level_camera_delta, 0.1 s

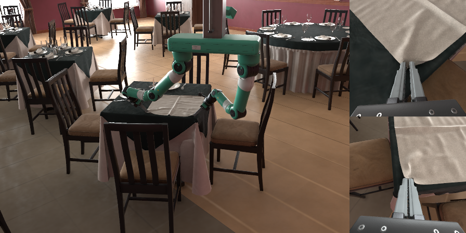R 113 993 2166, -60 75 29, 44 0 90, 1. L -257 992 2269, 46 80 39, 65 0 -76, 8. Base. Camera 1757, -2 42 91, 100 4 0

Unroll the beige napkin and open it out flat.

R500499500500500500511 L499499501500500500507
